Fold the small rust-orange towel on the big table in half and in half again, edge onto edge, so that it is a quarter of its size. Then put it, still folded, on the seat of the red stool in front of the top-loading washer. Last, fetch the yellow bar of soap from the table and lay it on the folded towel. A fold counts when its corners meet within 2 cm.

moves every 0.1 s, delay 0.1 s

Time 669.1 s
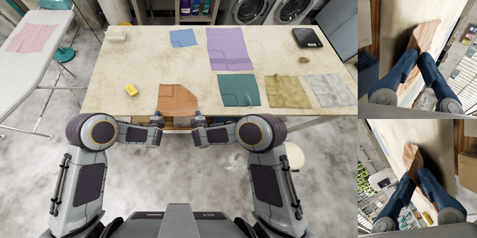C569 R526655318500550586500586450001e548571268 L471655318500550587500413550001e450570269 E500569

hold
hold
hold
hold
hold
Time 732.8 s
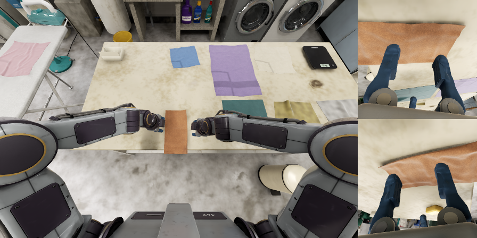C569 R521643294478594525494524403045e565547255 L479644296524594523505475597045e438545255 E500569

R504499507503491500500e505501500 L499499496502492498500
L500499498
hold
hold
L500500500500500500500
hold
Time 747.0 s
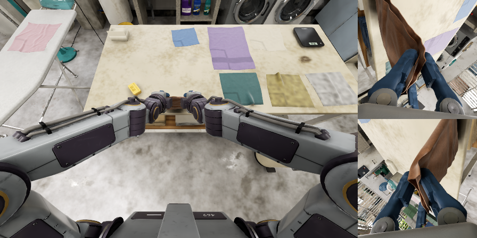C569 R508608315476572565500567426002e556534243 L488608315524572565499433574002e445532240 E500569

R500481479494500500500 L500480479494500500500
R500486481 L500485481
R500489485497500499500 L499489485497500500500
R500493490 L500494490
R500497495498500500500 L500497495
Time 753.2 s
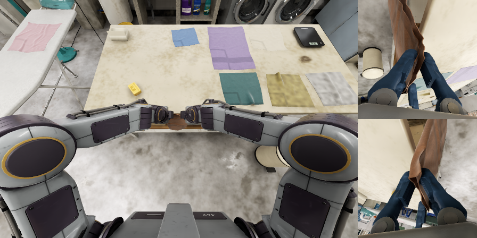C569 R508641309476592532500533406002e553552260 L488642309523592532500467595002e447549259 E500569

R500514537493500500500 L499514537493500500500
R501508538494500500500 L499507538494500500500
R501505536495500500500 L500504536495500499500
R501503531496500500500 L500503530496500500500
R500502525497500500500 L499502524497500500500
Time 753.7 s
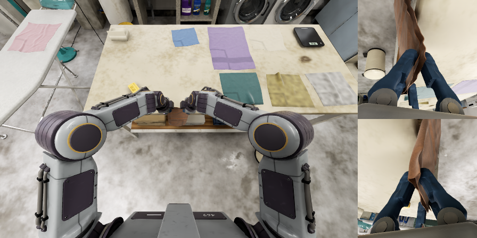C569 R508647323476595522500523403002e548563266 L488647323524595522500477597002e451561265 E500569

R500501516 L499501516
hold
hold
L500499501
hold
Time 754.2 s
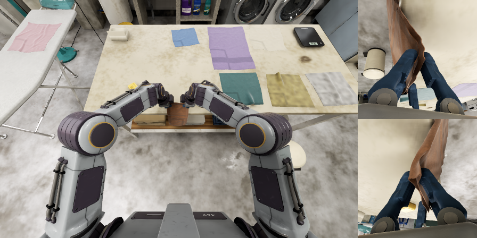C569 R508647328476595520500521402002e547567267 L488648328524595520500479598002e452565266 E500569

hold
B502500500
B510500500
B522500500
B536500500
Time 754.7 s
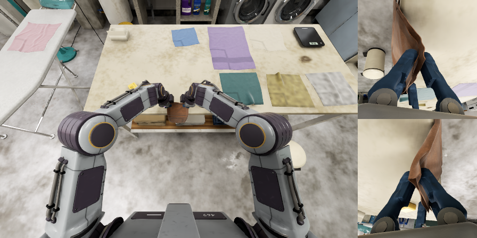C569 R508648327476595520500521402002e547567269 L488648327524595520500479598002e452565268 E500569

B548500499
B557500499
B563500499
B565500500
B563500500
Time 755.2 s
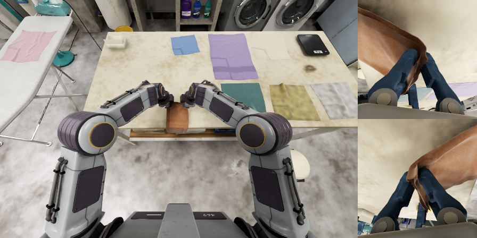C569 R508647328476595520500521402002e547567270 L488647328524595520500479598002e452565270 E500569

B558500500
B551500499
B540500499
B527500500
B512500500
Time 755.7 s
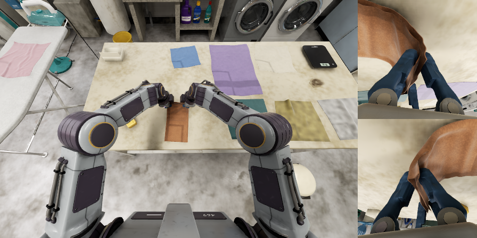C569 R508647328476595520500521402002e547567267 L488647328524595520500479598002e452565267 E500569

hold
hold
hold
hold
hold
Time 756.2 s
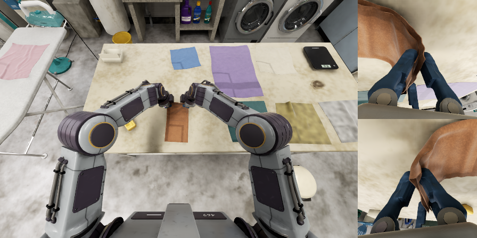C569 R508647328476595520500521402002e547567267 L488647328524595520500479598002e452565266 E500569

hold
hold
hold
hold
L500500500
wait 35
R500497495501501500500 L500497496501501500500
R501494490502502500500 L501494491502502500500
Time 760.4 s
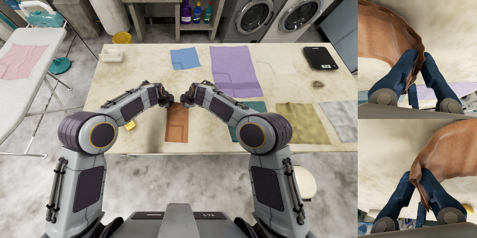C569 R508647328476595520500521402002e547567267 L488647328524595520500479598002e452565266 E500569

R502490483503503500500 L501490485503503500500
R502489479503503500500 L502489481503504499500
R502487476504503500500 L502487479504504499500
R502486475505504500500 L501486477505504499500
R501485475507503499500 L501485476507503500500
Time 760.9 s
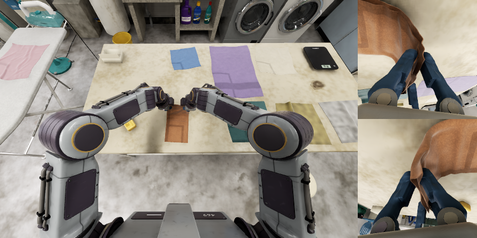C569 R509643321476594526496526403002e551557263 L489643322525594524504474596002e449556262 E500569

R500485474508502499500 L500485475508502500500
R499488474510501499500 L499488474510501500500
R499492473511500499500 L498492474511500499500
R499499473511500499500 L498499474512500499500
R499505473511500499500 L498505474512500499500
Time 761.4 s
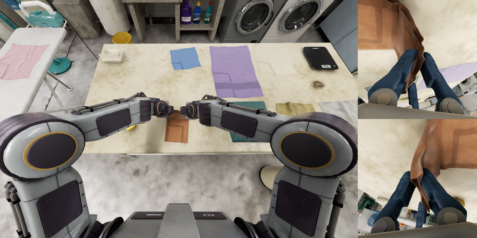C569 R508638309478589540494540409002e553547257 L488638310527589538505460591002e447546256 E500569

R499510474512500499500 L498510474512500500500
R498512475512500499500 L498512474511500500500
R498515475511500499500e486503501 L498515475511500500500
R499517477511500499500 L498517477510500499500
R499519478510500500500 L499519478510501499500
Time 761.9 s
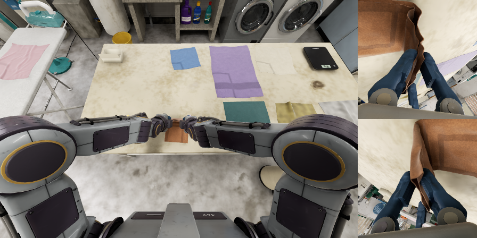C569 R508642299479582553495553415002e548547256 L488643301527582550505447584002e449545255 E500569

R499519479510500500500 L499519479510500499500
R499518480509500500500 L499518480509500500500e512514510
R499517482508500499500e477517506 L499516482508500500500e513515509
R499514485507500499500e482518507 L499514485507500500500
R499512489506500499500e486518507 L499511489506500500500
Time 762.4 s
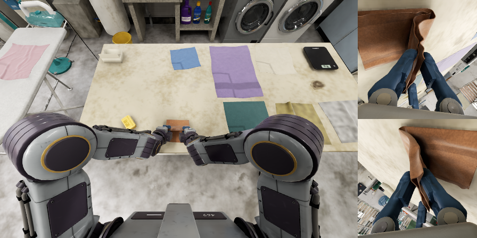C569 R507650291479575563495564423002e539553258 L487650293528575560505436577002e454550258 E500569

R499507493e491512505 L499508492
R500504496
hold
L500500500
hold
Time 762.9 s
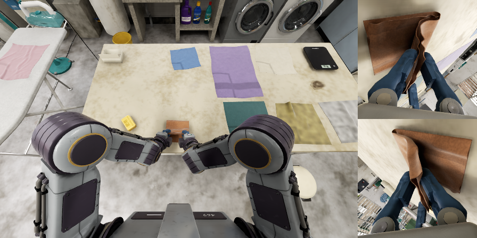C569 R507653289480572566496567426002e536556259 L487653290528572563505433574002e457552259 E500569

hold
hold
hold
hold
R500500499 L500500499
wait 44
R499510496504500500500e489516504 L498510496504500499500
R498520492507500500500e479534508 L496520492508500499500e507529514
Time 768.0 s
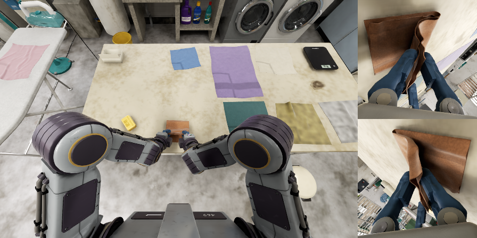C569 R507653288480572567496568426002e536557259 L487653290528572564505433574002e457553260 E500569

R496527488509500500500e473548510 L495527488510501499500e506542520
R495526487510500499500e473551508 L495526487510501499500e505545520
R496518491e480539505 L496518491e504533513
L498510495504500500500e503519507
hold
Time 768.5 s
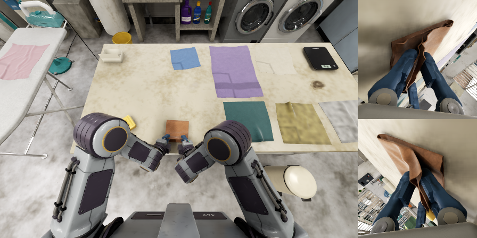C569 R506662284480564574496575434002e527573263 L486662286530564571504425566002e459567266 E500569

hold
hold
hold
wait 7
R501501498501500501500 L499501498501500500500
R500503497502500501500e495512500 L499502497502499501500
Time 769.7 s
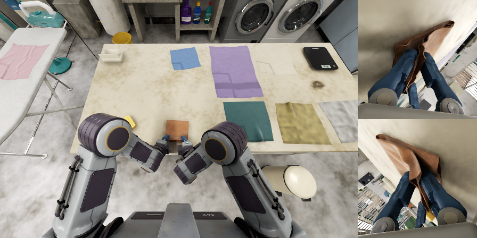C569 R506662284480564574496575434002e527574262 L486662286529563572504424565002e459568266 E500569

Re495512500
R500502498502501500500
hold
L500501500
hold
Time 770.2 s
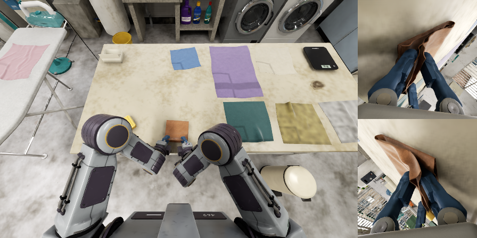C569 R506663283480562576495577436002e525577262 L486662285528562573504423564002e458571268 E500569

hold
hold
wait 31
R501497500500500500515e506499503 L500496500500500500514
R501494500500500500512e509498504 L500493500500500500512
R500494500
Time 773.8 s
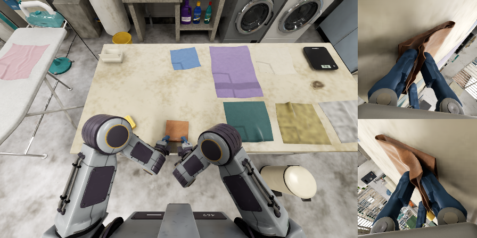C569 R506662283481562576495577436009e526577263 L486662285528563573504423564004e457571268 E500569

hold
hold
R500499499 L500499499
R500499495498500500500 L500499495498500500500
R500498490496499500500 L499499490496500500500
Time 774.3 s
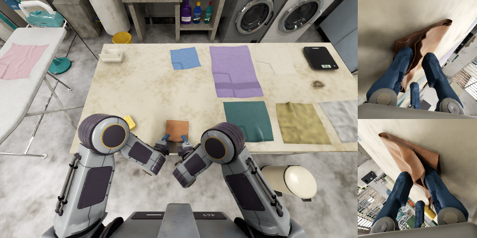C569 R506660283481562576495577436014e527576263 L486660284528563573504424564014e457570267 E500569

R499496482493499500500 L499496483493500500500
R499492477490500500500 L498492477491500500500
R499486475488500500500 L499485475488500500500
R499480477486500501500 L498480477486500500500
R499476483487500501500 L499476483487500500500
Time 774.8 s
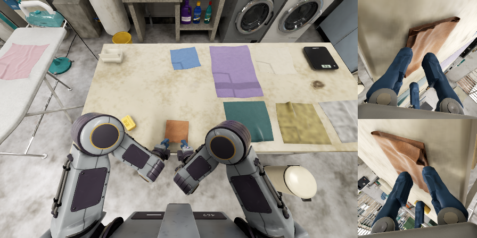C569 R505656275480572567495567426014e531569263 L485656276528572564504433574014e454564266 E500569

R498475488488500501500 L500476488488501500500
R498482493 L501482492
hold
hold
R500499500
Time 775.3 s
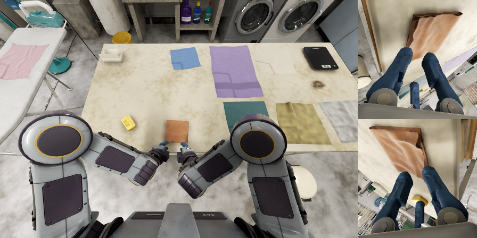C569 R505650271480578559495559419014e539561263 L485650273529578556505441581014e446555262 E500569

hold
hold
L500500501 B499500500
R500500501 L500500502
R500500503 L500500503 B497500500
R500500505 L500500504 B496500500
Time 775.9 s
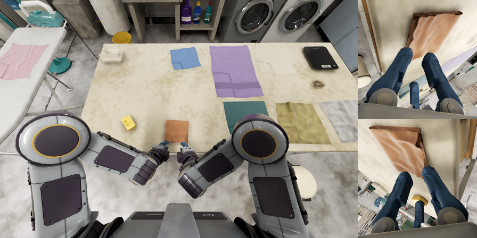C569 R505650272480578559495559419014e540561263 L485650273529578555505441581014e445555262 E500569

R500500506 L500500505 B495500500
R500500507 L500500507 B494500500
R500500509e514503506 L500500510 B492500500
R500500510 L500500511 B491500500
R500500512 L500500512 B490500500
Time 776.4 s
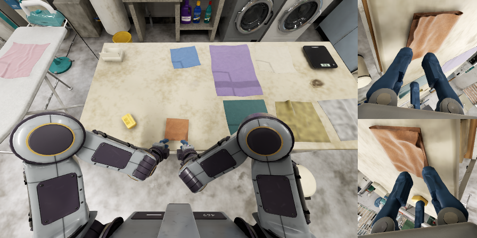C569 R505650275479578559495559419014e544562265 L485650277529578555505441581014e441556263 E500569

R500500514 L500500513 B489500500
R500500516 L499500515 B488500500
R501500516 L500500516 B487500500
R501500517 L500500517 B486500500
R500500518 L500500518 B485500500
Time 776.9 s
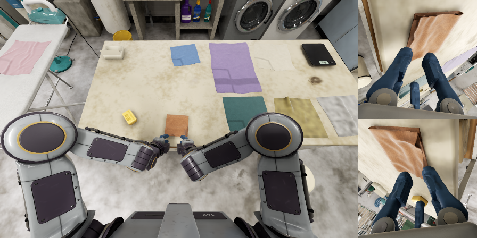C569 R505650281480578559495559419014e549563266 L485650282529578555505441581014e436557263 E500569

R500500519 L500500519 B484500500
R500500520 L500500520 B484500501
R500499521 L500500521 B484500501
R500499522 L500499522 B483500500
R500499523 L500499523 B482500500
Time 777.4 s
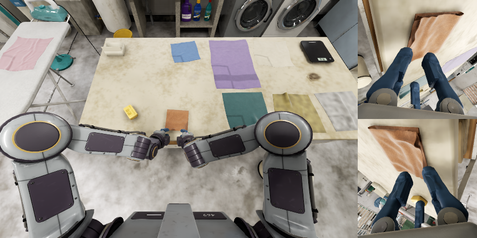C569 R505650290480578559495559419014e554564266 L485650291529578555505441581014e433558263 E500569

R501500522 L500499522 B482500500
R501500523e512506502 L500500522 B482500500
R500500523 L499500523 B482500500
R500500522 L499500523 B483500500
R500500522 L499500522e497506502 B483500500
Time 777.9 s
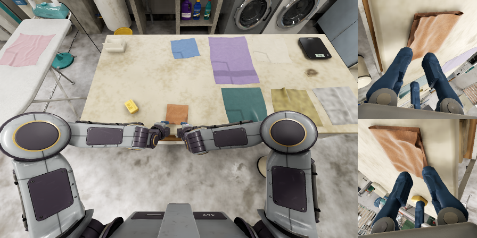C569 R505650299480579558495559419014e558566267 L485650300529578555505441581014e431560263 E500569

R500499523 L500499522e498506502 B483500500
R500499522 L501499522500500500500e500507503 B483500500
R500499521 L500500521 B483500500
R501500521 L500500521 B484500500
R501500520 L499500520 B485500501
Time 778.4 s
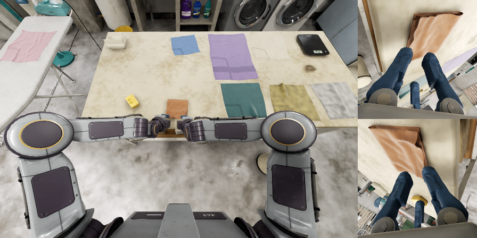C569 R505650309479579558495559419014e559567268 L485650310528578555505441581014e431562265 E500569

R501500519 L500500519 B485500501
R500499518 L500499518 B486500500
R500500516 L500500516 B487500500
R500500515 L500500515 B488500500
R500500515 L500500515 B489500500
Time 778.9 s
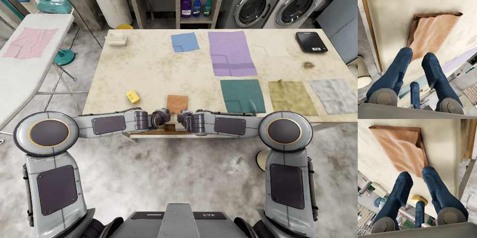C569 R505650315479578558495559419014e559569268 L485650317528578555505441581014e432564265 E500569

R500500513 L500500512 B490500500
R500499512 L500499511 B491500500
R500499510 L500499510 B493500500
R500500508 L500500508 B494500500
R500500507 L500500508 B495500500
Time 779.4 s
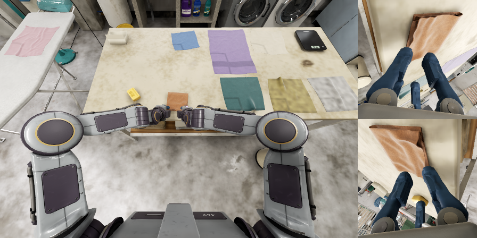C569 R505650320479578559495559419014e558569268 L485650321529578555505441581014e433565266 E500569

R500500505 L500500505 B496500500
L499500503
R500500502
hold
L500500501
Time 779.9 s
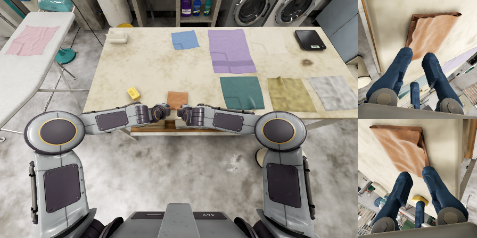C569 R505650321479578559495559419014e558570268 L485650323529578555505441581014e434565266 E500569

hold
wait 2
R502504513496500500486 L503504513496500500486
R505508526492500500500 L505508526492500501500
R507513539488500501500 L507513539488500501500
R507515544487501501500 L507515544487500502500
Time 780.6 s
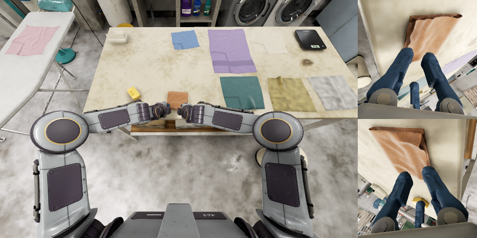C569 R506652326479581554495555416011e556573269 L486652328528581551505445584005e438569268 E500569

R505516540488500501500 L505516540489500501500
R503515533491500501500 L504515533491500501500
R502510521 L502510521
R501505511
hold
